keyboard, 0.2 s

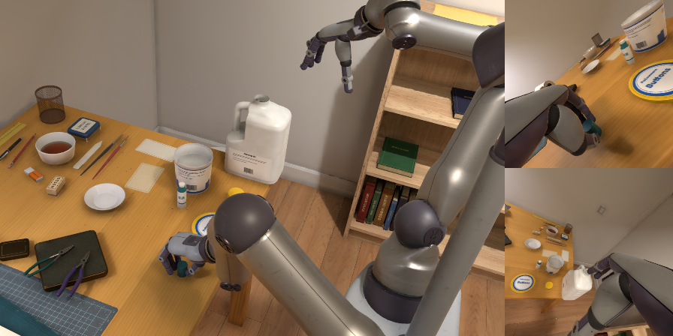R 219 591 1072, 0 100 0, -64 0 76, 106, tips 16 -12 136, 28 115 137, 6 116 138, -18 116 134. L -81 1027 864, -15 99 8, 85 17 -49, 20, tips 17 -33 137, 24 -69 138, 6 -69 138, -13 -67 134. Camera 1054, 5 63 77, 100 -8 0

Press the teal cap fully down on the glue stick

L> r2 q1 x17 thumb 0 -2 1 index -1 1 0
